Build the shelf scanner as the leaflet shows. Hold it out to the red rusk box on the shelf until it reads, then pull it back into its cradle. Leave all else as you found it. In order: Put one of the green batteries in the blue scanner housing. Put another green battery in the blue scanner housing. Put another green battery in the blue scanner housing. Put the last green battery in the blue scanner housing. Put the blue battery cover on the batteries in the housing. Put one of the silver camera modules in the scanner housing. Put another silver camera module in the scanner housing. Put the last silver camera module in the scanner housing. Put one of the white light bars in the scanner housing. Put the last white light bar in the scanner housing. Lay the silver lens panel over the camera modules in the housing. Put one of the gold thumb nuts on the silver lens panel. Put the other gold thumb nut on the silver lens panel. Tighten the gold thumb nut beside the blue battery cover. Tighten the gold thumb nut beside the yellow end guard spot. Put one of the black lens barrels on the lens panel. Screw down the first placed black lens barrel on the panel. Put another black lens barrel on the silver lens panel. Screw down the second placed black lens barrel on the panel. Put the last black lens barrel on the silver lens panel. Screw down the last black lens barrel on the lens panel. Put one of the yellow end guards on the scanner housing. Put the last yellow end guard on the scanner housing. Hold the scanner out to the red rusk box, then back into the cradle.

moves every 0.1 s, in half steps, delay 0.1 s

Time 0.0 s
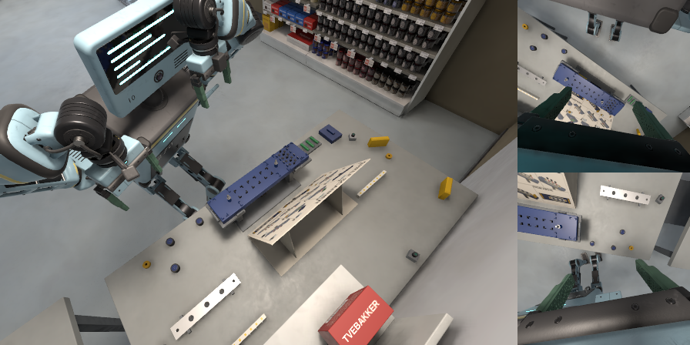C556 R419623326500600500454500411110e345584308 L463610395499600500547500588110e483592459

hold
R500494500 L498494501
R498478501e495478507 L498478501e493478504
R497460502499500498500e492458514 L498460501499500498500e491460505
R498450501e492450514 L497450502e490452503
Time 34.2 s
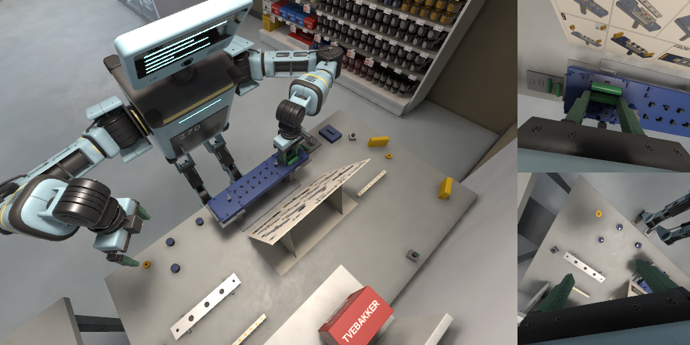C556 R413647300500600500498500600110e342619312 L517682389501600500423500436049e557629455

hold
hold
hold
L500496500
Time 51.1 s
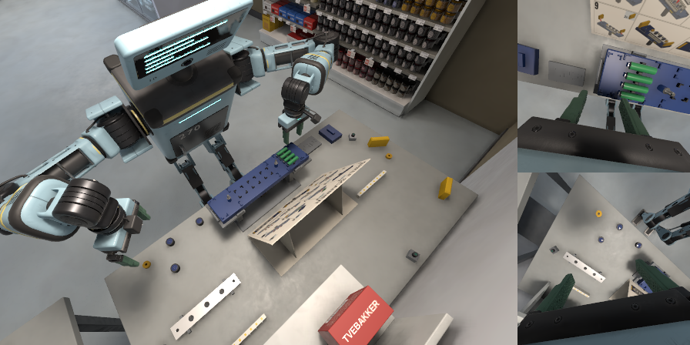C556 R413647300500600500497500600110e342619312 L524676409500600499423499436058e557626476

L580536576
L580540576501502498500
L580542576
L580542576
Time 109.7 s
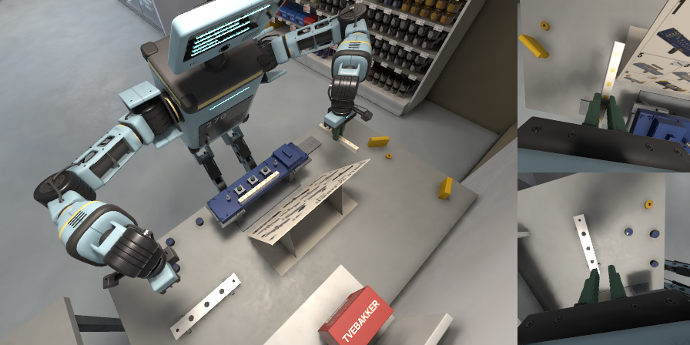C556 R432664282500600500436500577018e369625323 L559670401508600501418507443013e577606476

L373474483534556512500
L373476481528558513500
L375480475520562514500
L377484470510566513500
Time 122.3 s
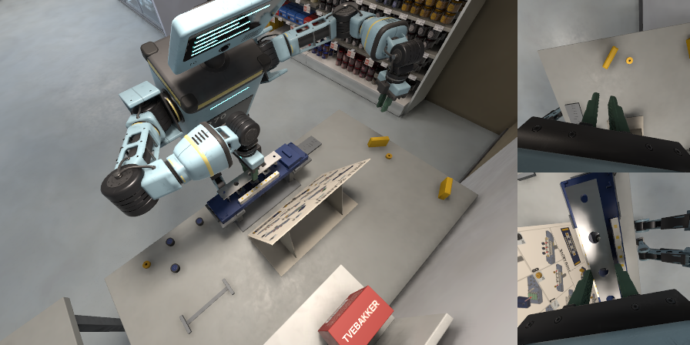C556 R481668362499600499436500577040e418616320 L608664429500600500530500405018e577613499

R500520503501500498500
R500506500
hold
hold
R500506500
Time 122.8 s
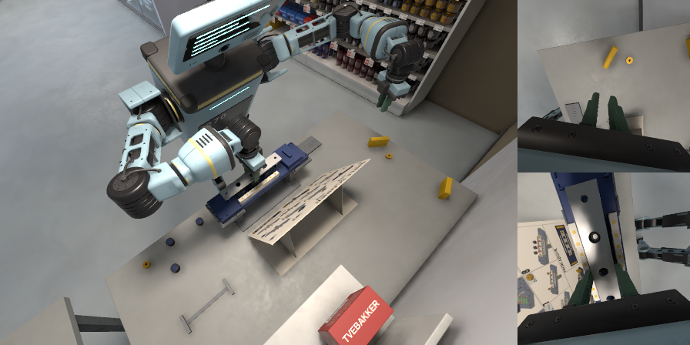C556 R482673364500600500436500577040e419619319 L608664429500600500530500404018e577613499

R501514498
R503518500
R502518501
R500518500
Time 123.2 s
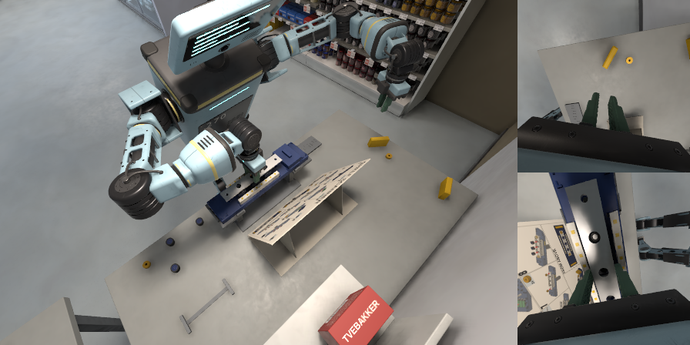C556 R482675364500600500436500577040e420620319 L608664429500600500530500404018e577613499

R500518500
R500514500
R500512500
hold
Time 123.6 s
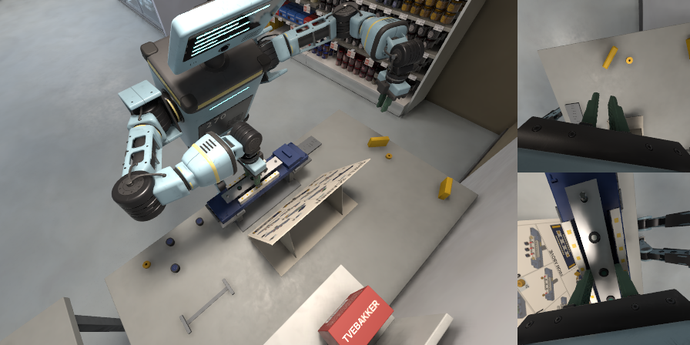C556 R483679364500600500436500577040e420622319 L608664429500600500530500405018e577613499

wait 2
R500500500
R500498500
R500496500
hold
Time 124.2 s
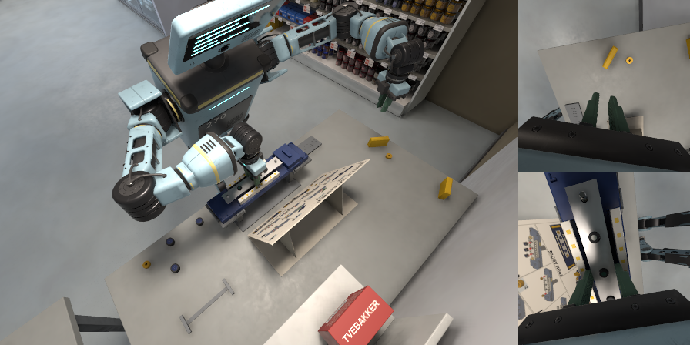C556 R483679364500600500436500577040e420623319 L608664429500600500530500405018e577613499

hold
hold
R498500499500500500510 L500500500500500500525
R498500499500500500505
hold
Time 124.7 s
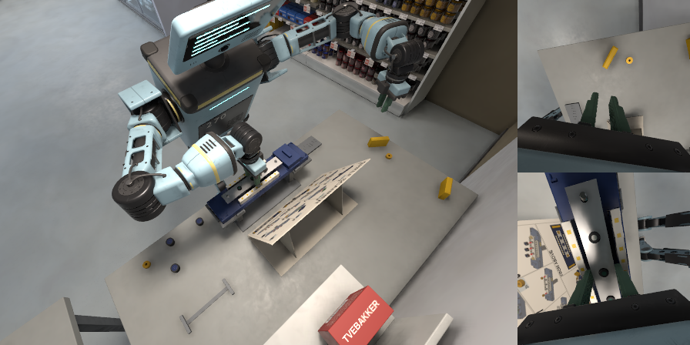C556 R483679364500600500436500577044e420622319 L608664429500600500530500405028e577613499

hold
R502488501 L511506493
R502464501 L529516480
R479452478500494500500 L544538469
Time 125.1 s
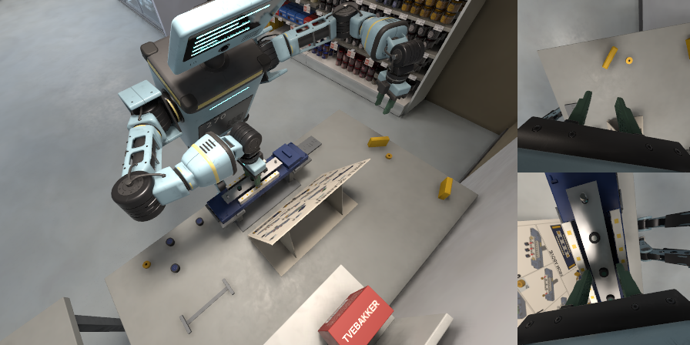C556 R482678364500600500436500577045e420622319 L609665429500600500530500405043e578613499

R442462441500484500500e411484488 L551568464
R417476418500478500500 L549590463
R413484414500476500500 L545598465
R417488418500474500500 L544602469
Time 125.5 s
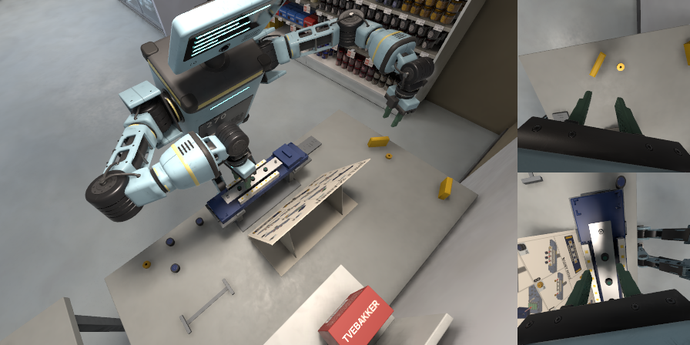C556 R472670353500600500429500570045e404619317 L619678421499600500530500405043e580617487

R419488420500474500500 L546604470
R418488417499476502500e395508520 L540598474
R418490417499478502500 L529588477
R419490419499476502500 L519572487
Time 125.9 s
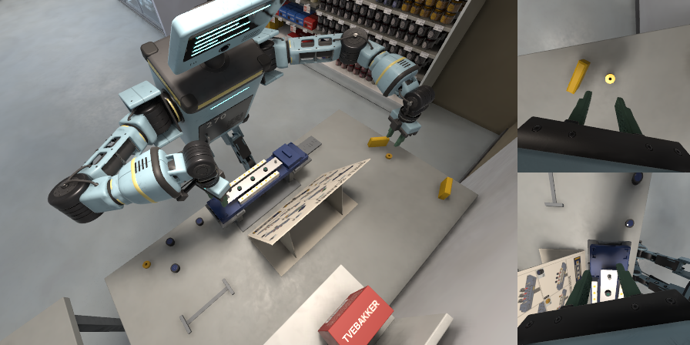C556 R454667335501600500417501556045e379623320 L629700415499600500530500405043e581627473

R417490418499476502500 L509552492
R417492418500476500500 L504532498
R417494418500476500500
R422496422499476502500 L500502500
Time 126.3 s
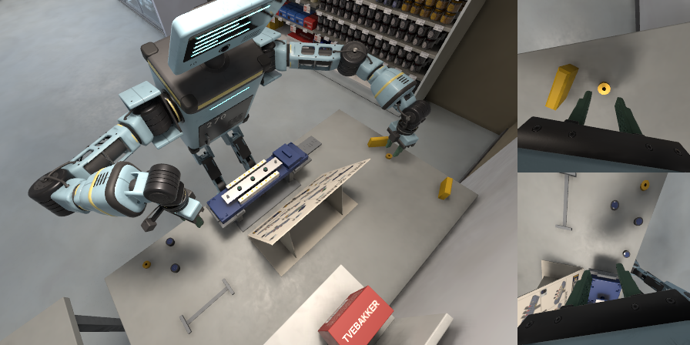C556 R436665318501600500408501540045e361626327 L631712413500600500530500405043e581634467

R429496428499478502500
R442498441499484502500
R458500457499488502500
R475500474499492502500
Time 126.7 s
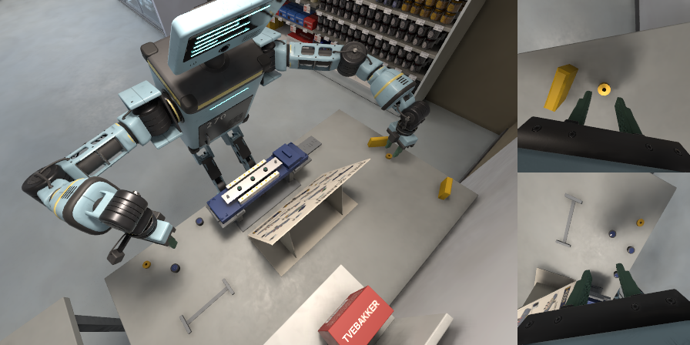C556 R421664302501600500403500525045e352629332 L631712413500600500530500405043e581634467

hold
hold
hold
R500500500
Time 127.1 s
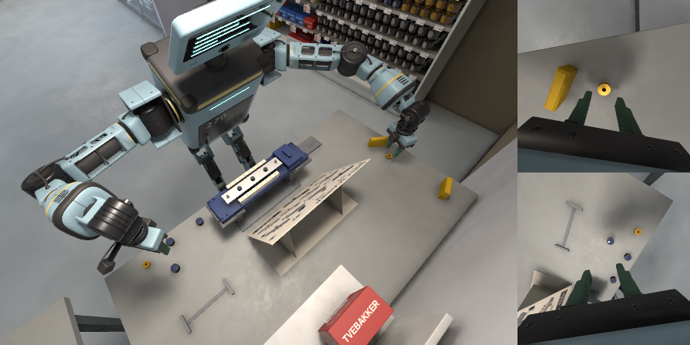C556 R417664299500600500402500522045e351629333 L631712413500600500530500405043e581634467

L500502500
L502516501500502500500
L504532501
L504538501e497514482
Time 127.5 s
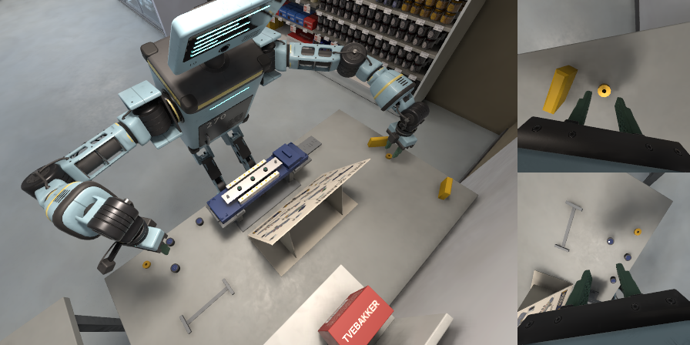C556 R417664299500600500402500522045e351629333 L632714414500600500529500404043e581635467

L503538500e496516483
L503528500
L502522501
L502510501
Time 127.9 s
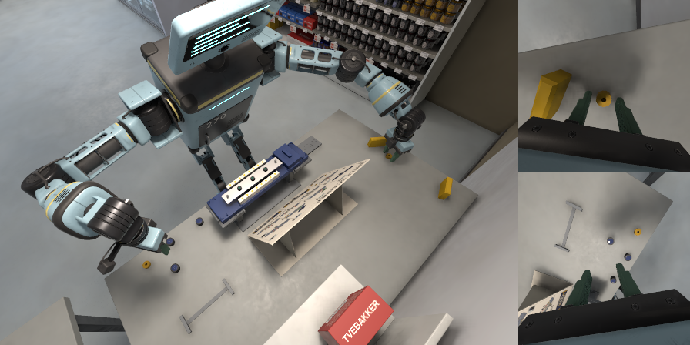C556 R417664299500600500402500522045e351629333 L632721414500600500529500404043e580639463

hold
hold
L500500500
L500500500500500500460
L500500500500500500460
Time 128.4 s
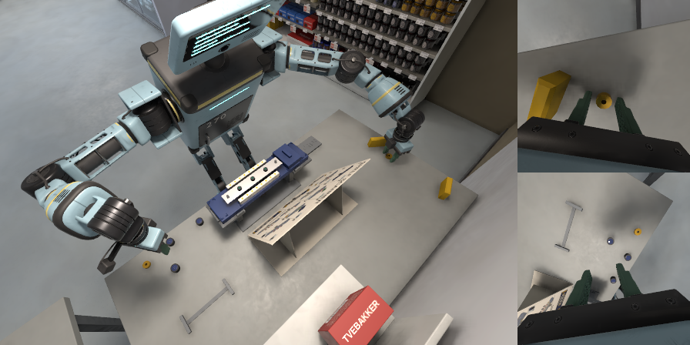C556 R417664299500600500402500522045e351629333 L632722414500600500529500404043e580640463

L500500500500500500460
hold
L500496500
L500480500
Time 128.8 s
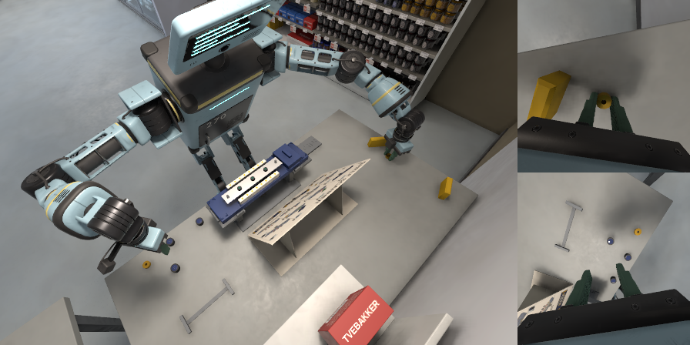C556 R417664299500600500402500522045e351629333 L632722414500600500529500404024e580640463

L496458499
L470440493
L439430486
L413432480
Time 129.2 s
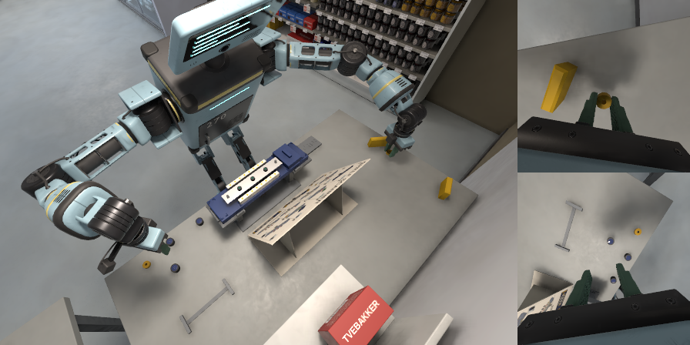C556 R418664299500600500402500522045e351629333 L628712412500600500529500404024e581634467

L398442475
L392450473
L391450475e497460516
L391450475e494462508
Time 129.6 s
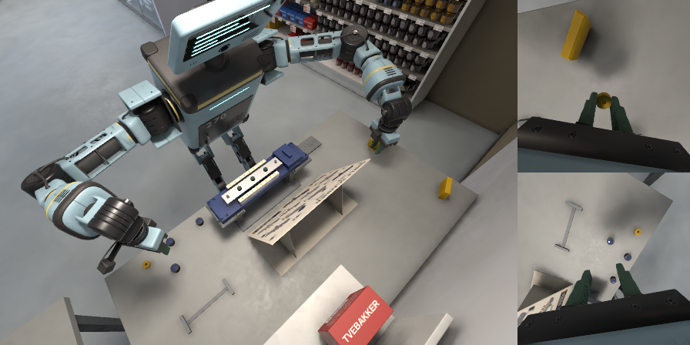C556 R417664299500600500402500522045e351629333 L606700407501600500529500404024e581624476

L390450473e493464499
L388450472
L388452475
L391448472
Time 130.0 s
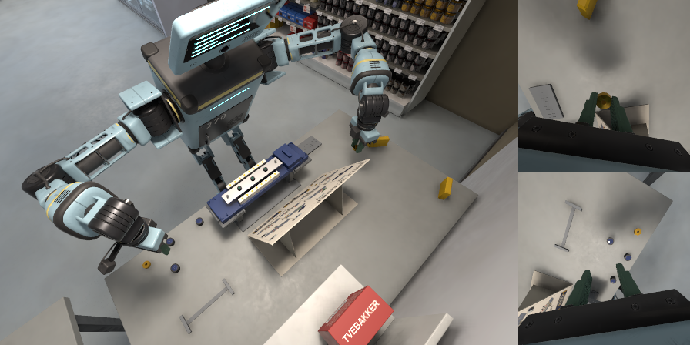C556 R417664299500600500402500522045e351629333 L585691402500600500529500404024e580616476

L390450473
L389450471500500500500e483458458
L390452473e480458452
L390456473e477458450
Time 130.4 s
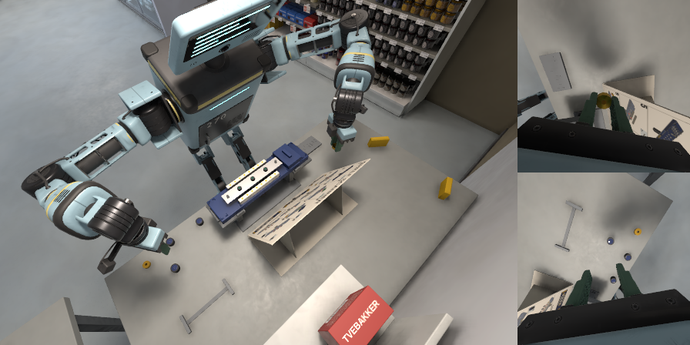C556 R418664299500600500402500522045e351629333 L559678395501600500529500404024e577608469

L388460472
L385464472
L384470471499502502500
L382480470
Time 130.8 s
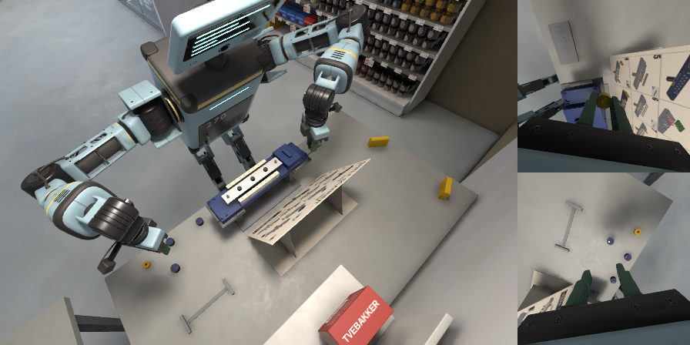C556 R417664299500600500402500522045e351629333 L534669389500600500529500404024e571600457

L384490471e447472423
L392502473e446478427
L407514477e451490434
L439524486
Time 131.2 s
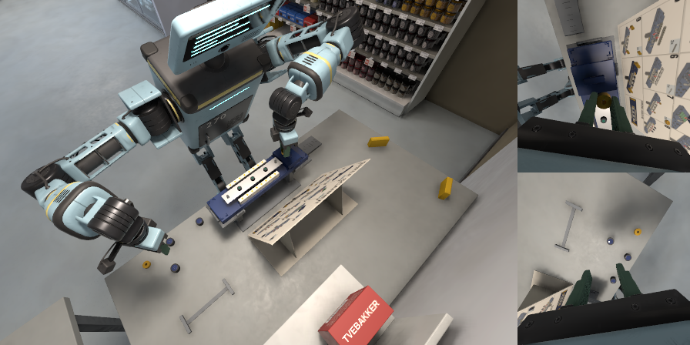C556 R417664299500600500402500522045e351629333 L510668383500600500528500404024e561594440

L470528493
L491522498
hold
hold
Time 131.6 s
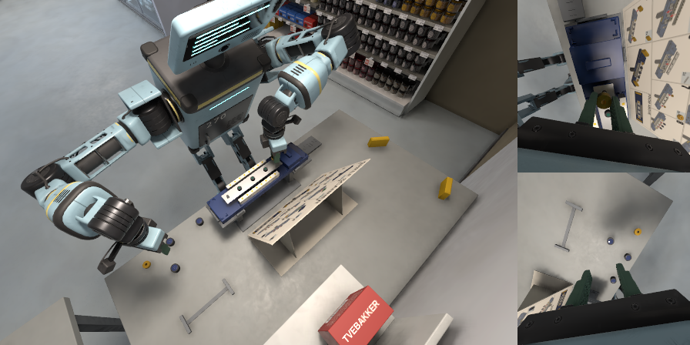C556 R418664299500600500402500522045e351629333 L504673382500600500528500404024e556595433

hold
L500500500
hold
L503504500
L504510501
L502514501
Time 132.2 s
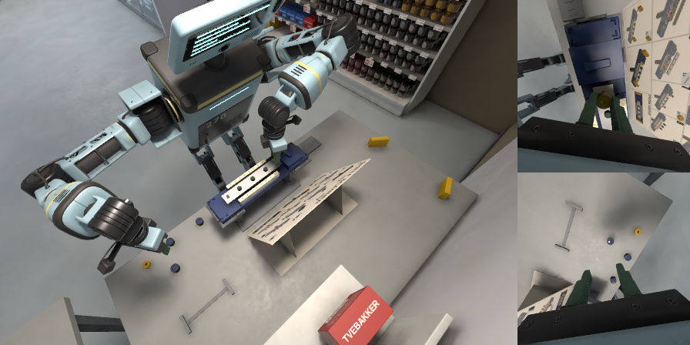C556 R417664299500600500402500522045e351629333 L504674382500600500528500404024e556595433

L497514497
L497514497
L500514500
L500510500
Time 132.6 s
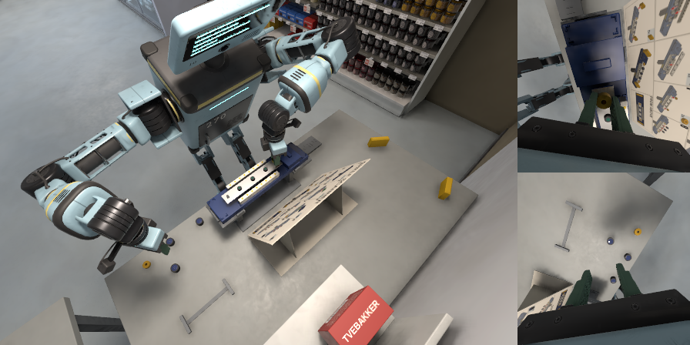C556 R417664299500600500402500522045e351629333 L504677382500600500528500404024e556597432

L500504500
hold
hold
L500504500500500500512
hold
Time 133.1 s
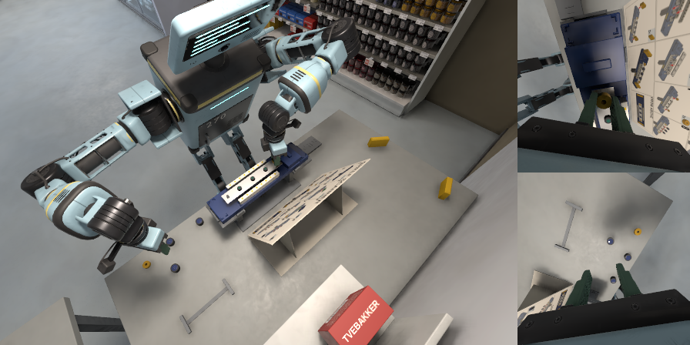C556 R417664299500600500402500522045e351629333 L504677382500600500528500404025e556597432

hold
hold
L500490500
L500464500
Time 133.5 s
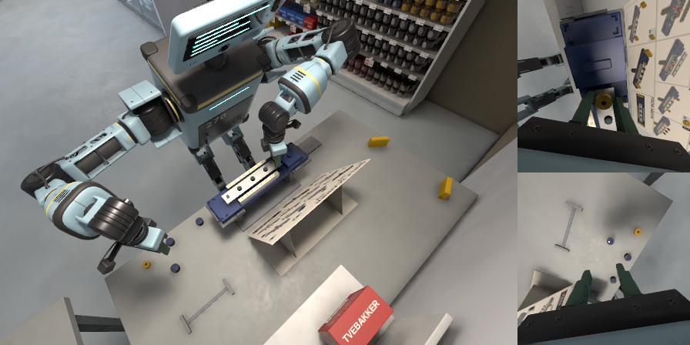C556 R417664299500600500402500522045e351629333 L504678382500600500528500404036e556597432

L519448508
L564454530500504500500
L604470547500508500500
L617486553500508500500
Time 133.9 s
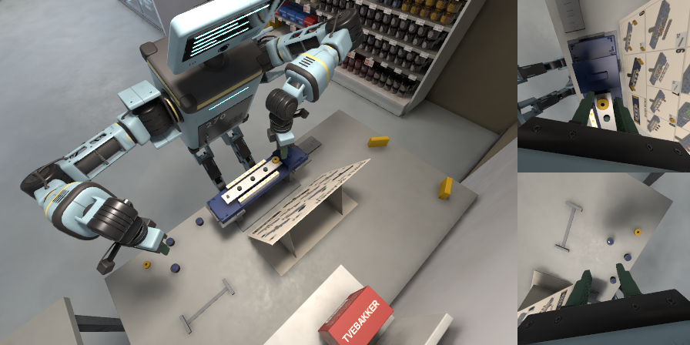C556 R417664299500600500402500522045e351629333 L513668386500600499526500404036e560594439

L616492552501508498500e552516603
L613494549503508500500e542518600
L613494549501508498500
L614494550501508498500
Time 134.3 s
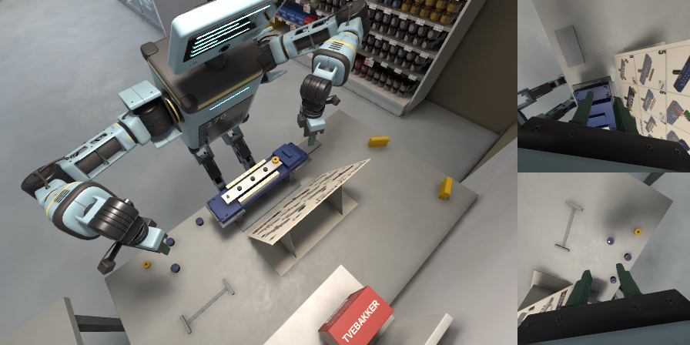C556 R417664299500600500402500522045e351629333 L538666397499600500520500402036e572598462

L613494552501506498500
L613494552501506498500
L614494550501508498500e508528575
L614496550501508498500e502520567
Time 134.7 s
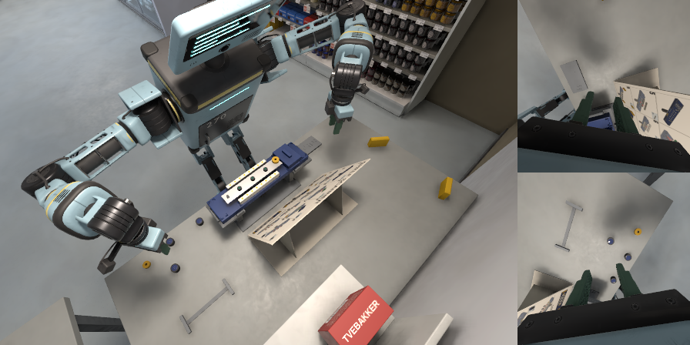C556 R417664299500600500402500522045e351629333 L562665408500600500515500401036e577606482

L614496550501508498500
L613496549500508500500
L613498549500506500500
L611498548501506498500
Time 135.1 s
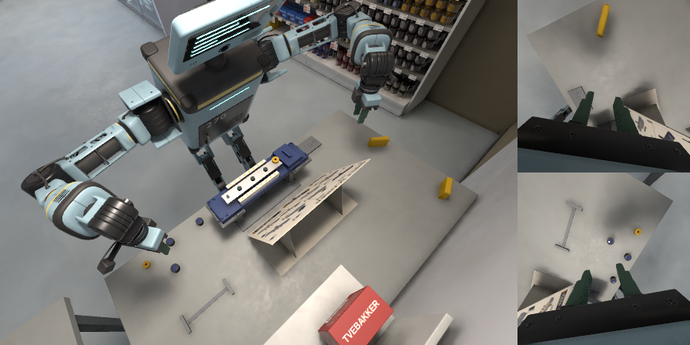C556 R417664299500600500402500522045e351629333 L587664419499600499509499400036e578611495

L601498545501506498500
L580498535501506498500e498500509
L553500523e500498500
L525498508
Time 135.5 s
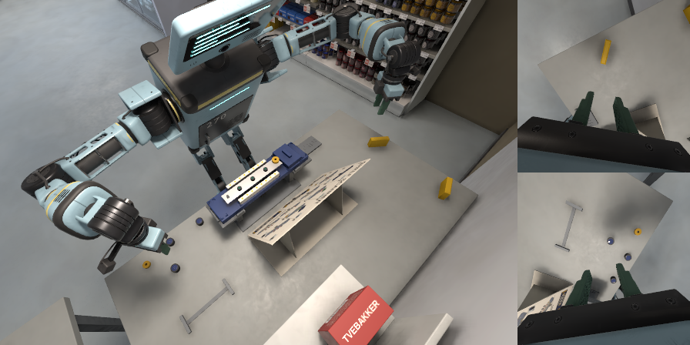C556 R418664299500600500402500522045e351629333 L607664429499600500504500400036e578614499

L507500501
hold
hold
B497500500
B486500500
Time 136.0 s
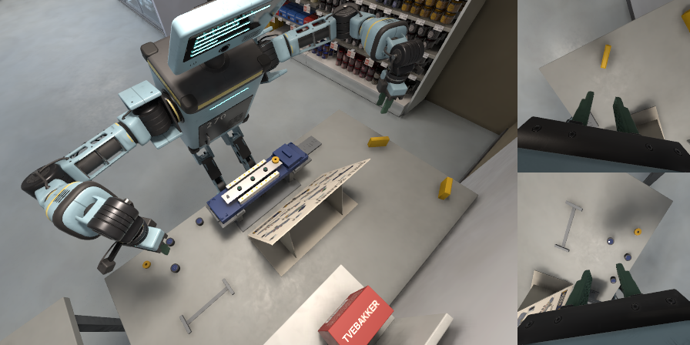C556 R417664299500600500402500522045e351629333 L608664429500600500504500400036e578614499

B472500500
B464500500
B466500500
B480500500
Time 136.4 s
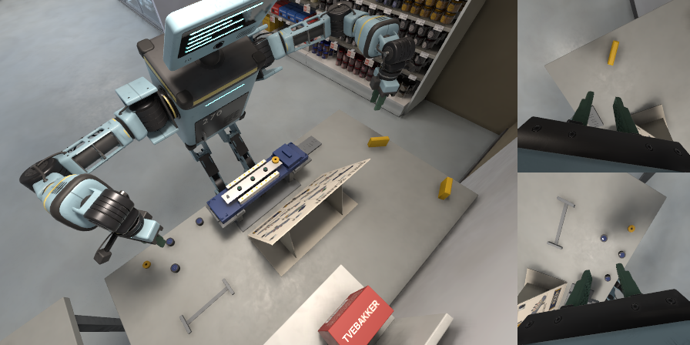C556 R411664307500600500402500522045e345629341 L602664437500600500504500400036e571614507

hold
hold
hold
hold
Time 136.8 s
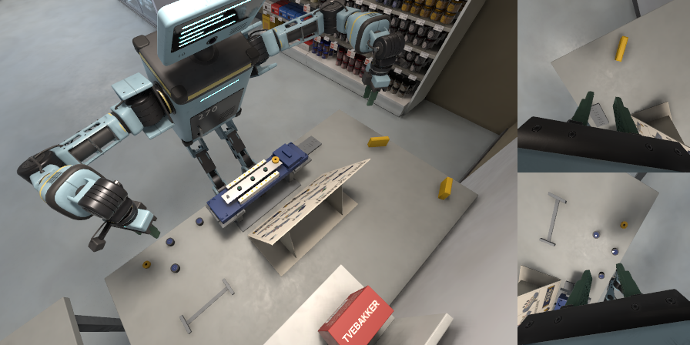C556 R408664310500600500402500522045e342629345 L599664440500600500504500400036e568614511

hold
hold
hold
R479510491500500500497
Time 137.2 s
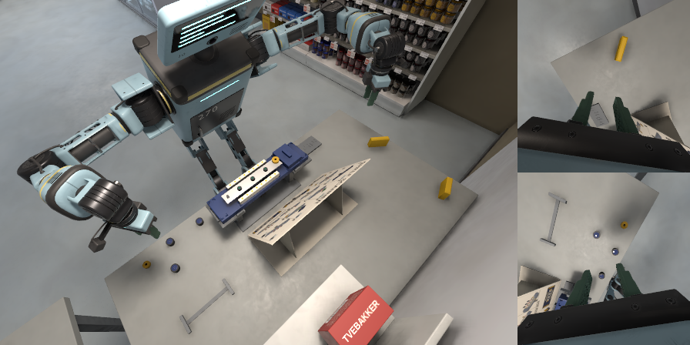C556 R408664311500600500402500522045e342629345 L599664441500600500504500400036e568614511

R453524484500500500497
R441554480
R440582479
R444598480
